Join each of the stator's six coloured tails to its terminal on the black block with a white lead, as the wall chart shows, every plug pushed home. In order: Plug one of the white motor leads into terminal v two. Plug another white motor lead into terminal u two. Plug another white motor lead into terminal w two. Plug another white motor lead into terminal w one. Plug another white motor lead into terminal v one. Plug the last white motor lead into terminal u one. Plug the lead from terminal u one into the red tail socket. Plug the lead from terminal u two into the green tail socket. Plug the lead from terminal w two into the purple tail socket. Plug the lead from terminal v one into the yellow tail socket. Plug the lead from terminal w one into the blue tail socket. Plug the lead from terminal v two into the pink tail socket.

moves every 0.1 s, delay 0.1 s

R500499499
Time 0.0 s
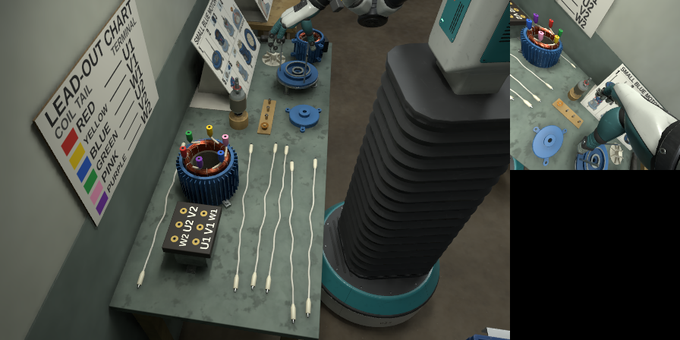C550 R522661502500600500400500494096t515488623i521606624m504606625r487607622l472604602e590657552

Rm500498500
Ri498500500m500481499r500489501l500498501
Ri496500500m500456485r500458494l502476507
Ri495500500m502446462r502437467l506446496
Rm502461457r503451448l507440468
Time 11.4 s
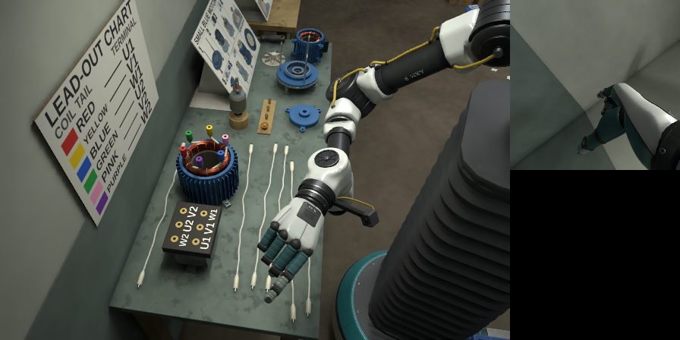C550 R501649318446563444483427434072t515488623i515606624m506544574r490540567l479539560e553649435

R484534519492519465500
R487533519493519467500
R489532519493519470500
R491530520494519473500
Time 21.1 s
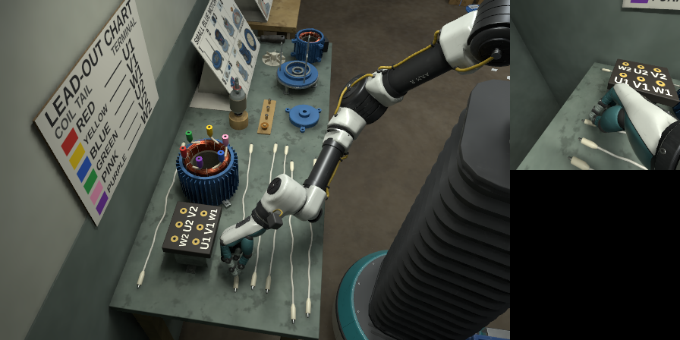C550 R483714353495582443400500509000t509544623i517548624m506543568r490540561l479539555e562655437

R501499500500500501500t508521491i503480490m500500499
R501500500t508507498i501495497m500500502r500500502l500500502
R501502500t506487504i497517505m500500505r500501505l500500505
R500503499500500501500i498516505m500500504
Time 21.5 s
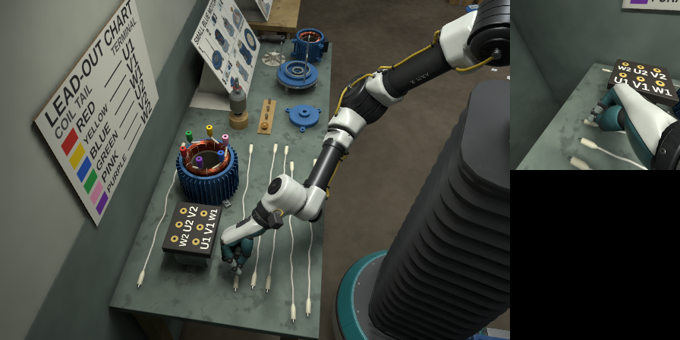C550 R483715354495582443400500509000t509551620i519539621m506544567r490540560l479539554e562655437

R500504499t507480504i497522505r500500504l500500503
R500505499500500502500t507487504i497516504m500500504l500500502
R500505498t507483503i497519503
R500505499t502496501i499504501
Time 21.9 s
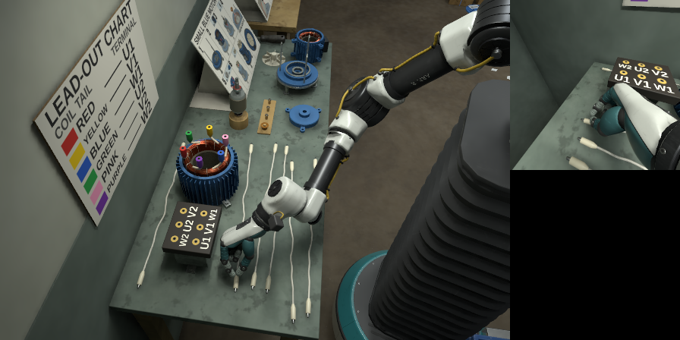C550 R483717354494582443400498509000t513536624i517557625m506544572r490540565l479539559e563656436

R500503499500500501500t500493500i499507500
R500502499
R500503499t500496500
R501506500
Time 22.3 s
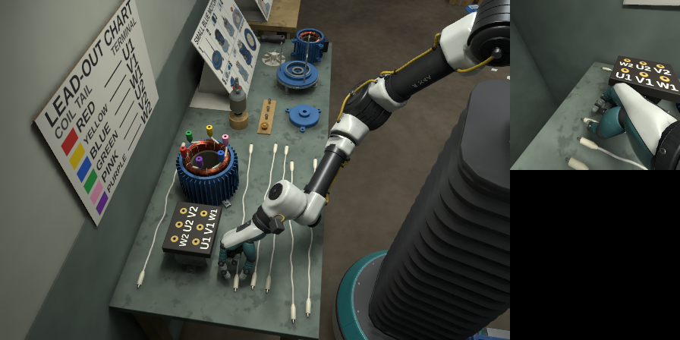C550 R483719353493582443400497509011t515528624i515565625m506544574r490540566l479539560e564658434

R501508500
R501508500
R501507499
R501506499
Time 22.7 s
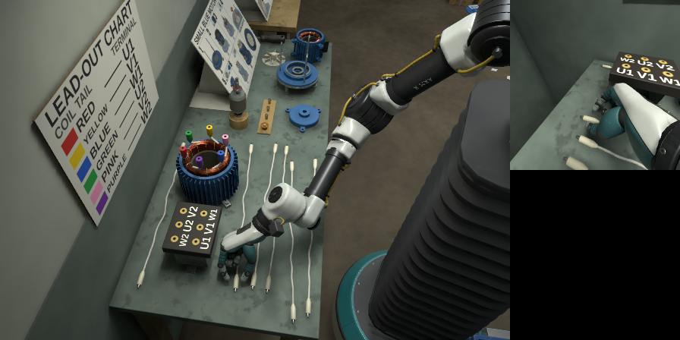C550 R483722353493582443400497509013t515527624i515567625m506544574r490540566l479539560e565659433

R501505499
R501504499
R501503500
hold
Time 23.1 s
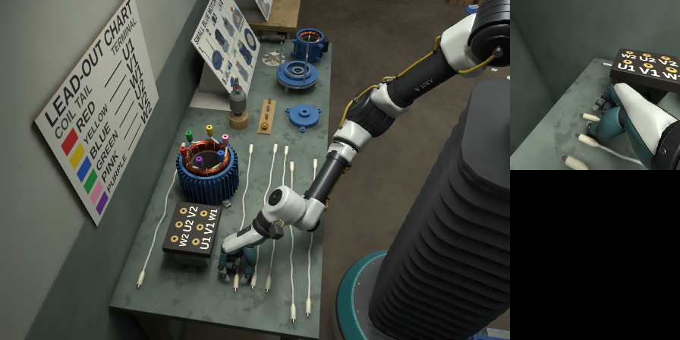C550 R483724353493582443400497508013t516527624i515567625m506544574r490540566l479539560e566660431

Rt498499500
hold
Rt497499500
Rt496499501
hold
R501502499501501501500
Rt496499500
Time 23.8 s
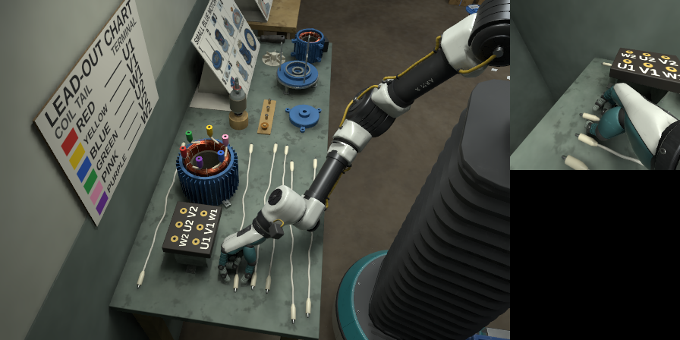C550 R483724353493582443400497508013t516527624i515567625m506544574r490540566l479539560e566660431

hold
Rt495498500
R500501499
R500496499
R500491499501500500500t495497500
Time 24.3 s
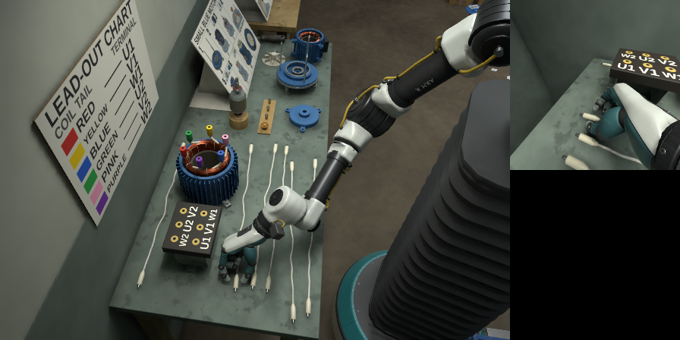C550 R483724353492582443400496509013t516528624i515567625m506544574r490540566l479539560e566660431

R502486498504500500500
R505485497508500499500t501499500i500501500
R507488496512500498500t503501500
R508492495515500498500t503500500i500501500
